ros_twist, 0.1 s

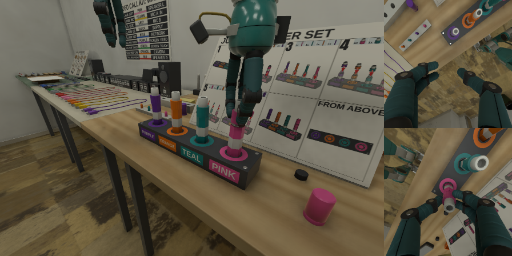R 416 158 121, 1 1 -100, 80 59 1, 16, tips 0 -17 145, 12 16 146, -12 17 146. L 370 449 243, 0 0 -100, -64 -77 0, 36, tips 0 27 145, 12 -26 147, -12 -26 147. Base. Head 40 25. Camera 174 59 206, 70 58 -42, 64 -77 0

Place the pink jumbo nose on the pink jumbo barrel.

right_twist: {linear: {x: -0.011, y: 0.004, z: 0.000}, angular: {x: 0.00, y: 0.00, z: -2.15}}
right_gripper: {position: 0.001}
right_thumb: {thumb_x: 0.000, thumb_y: 0.010, thumb_z: 0.000}
right_index: {index_x: 0.000, index_y: -0.011, index_z: 0.000}
right_middle: {middle_x: 0.000, middle_y: -0.010, middle_z: 0.000}
left_twist: {linear: {x: 0.000, y: 0.000, z: 0.000}, angular: {x: 0.00, y: 0.00, z: 0.00}}
left_gripper: {position: 0.035}
left_thumb: {thumb_x: 0.000, thumb_y: 0.000, thumb_z: 0.000}
left_index: {index_x: 0.000, index_y: 0.000, index_z: 0.000}
left_middle: {middle_x: 0.000, middle_y: 0.000, middle_z: 0.000}
cmd_vel: {linear: {x: 0.000, y: 0.000}, angular: {z: 0.00}}
head: {pan: 0.00, tilt: 0.00}
